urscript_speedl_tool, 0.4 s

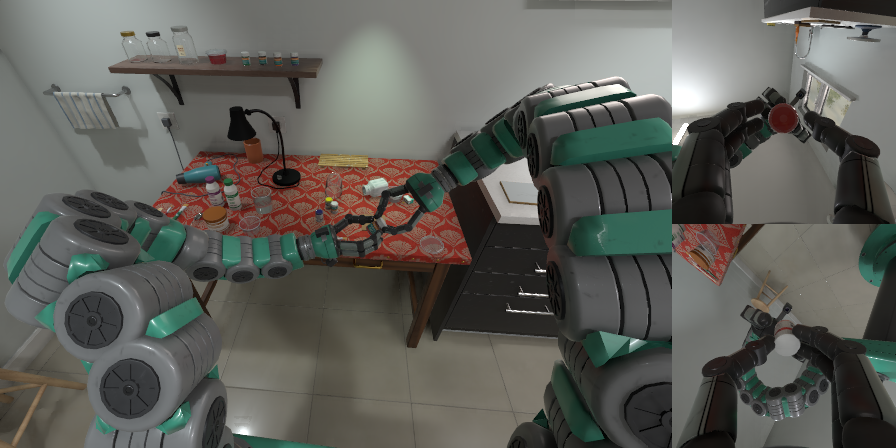R 113 456 515, -77 62 -16, 55 51 -67, 18, tips 0 -17 145, 12 17 146, -12 20 146. L 86 475 508, 96 -18 21, -21 0 98, 44, tips 0 31 146, 12 -29 146, -12 -31 147. Camera 738, 0 67 74, 100 0 0

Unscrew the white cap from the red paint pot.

speedl(in_tool([0.000, 0.000, 0.000, 0.00, 0.00, 0.00]), a=5) # right
rq_move(249) # right
set_thumb([0.000, 0.000, 0.000]) # right
set_index([0.000, 0.000, 0.000]) # right
set_middle([0.000, 0.000, 0.000]) # right
speedl(in_tool([0.001, -0.001, 0.002, 0.00, -0.73, 0.00]), a=5) # left
rq_move(167) # left
set_thumb([0.000, 0.000, 0.000]) # left
set_index([0.000, 0.000, 0.000]) # left
set_middle([0.000, 0.000, 0.000]) # left
